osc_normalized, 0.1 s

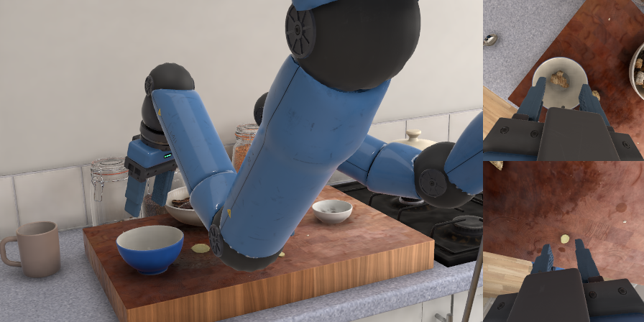R 599 45 106, 0 0 -100, 46 -89 0, 37. L 661 271 184, 30 17 -94, 50 -87 0, 55. Camera -426 534 558, 89 -37 -27, -39 -92 -4

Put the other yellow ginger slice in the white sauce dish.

[0.002, 0.000, -0.058, -0.001, 0.001, -0.068, 0.21, 0.000, 0.000, 0.000, 0.000, 0.000, 0.000, -0.17]
